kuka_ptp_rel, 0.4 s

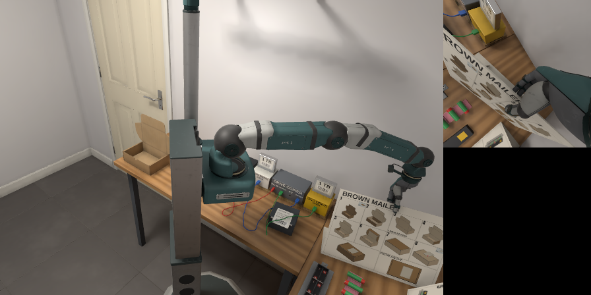R joints 8 77 31 70 -67, 718 -116 258, -29 -52 -80, 43 68 -59, 34, tips 15 23 124, 21 71 125, 4 72 125. Torso joints 868. Base. Camera -130 -758 1005, 17 82 -54, 98 -17 6

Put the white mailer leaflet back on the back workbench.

PTP_REL {A1 0.00, A2 0.08, A3 -0.15, A4 0.07, A5 0.00}
GRIP(4.7)
SET_thumb({thumb_x 0.6, thumb_y 10.2, thumb_z -3.0})
SET_index({index_x -0.2, index_y -7.8, index_z -1.4})
SET_middle({middle_x 0.0, middle_y -5.2, middle_z -1.1})
